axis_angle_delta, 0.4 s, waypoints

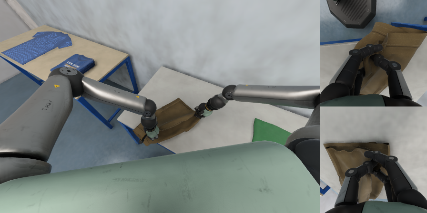R 451 -339 865, 21 12 -97, -83 -50 -24, 0, tips 0 0 141, 23 -11 140, 0 14 151, -23 -11 140. L 340 11 867, 0 0 -100, 73 68 0, 0, tips 0 -2 141, 23 10 140, 0 -17 149, -23 11 141. Base. Head -8 58. Camera 123 -12 1565, 52 -7 -85, -14 -99 0

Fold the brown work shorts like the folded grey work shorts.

right position: -0.6 -1.1 -0.3; rotation: 0.54 -0.83 -0.13 7.2; thumb: 0.0 1.9 -1.3; index: 0.0 0.0 0.0; middle: 0.0 -2.9 -1.4; ring: 0.0 -0.2 -0.1
left position: -1.5 0.4 -0.3; rotation: -0.04 0.02 -1.00 7.6; thumb: 0.0 -2.0 -1.4; index: 0.0 0.1 -0.1; middle: 0.0 2.6 -1.1; ring: 0.0 0.4 -0.2
base: 0.0 0.0 0.0
